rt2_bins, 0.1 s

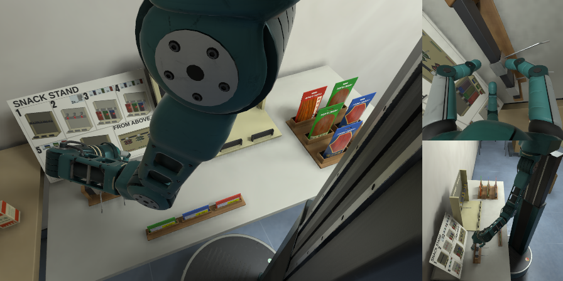R 482 -48 67, 15 -14 -98, 23 97 -11, 53, tips 0 -33 153, 30 18 152, -31 18 152. Base. Camera -6 175 765, 31 -54 -79, -89 -46 -3

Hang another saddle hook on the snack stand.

0 128 128 127 128 128 128 197 128 131 128 130 129 128 130 127 128 128 128 128
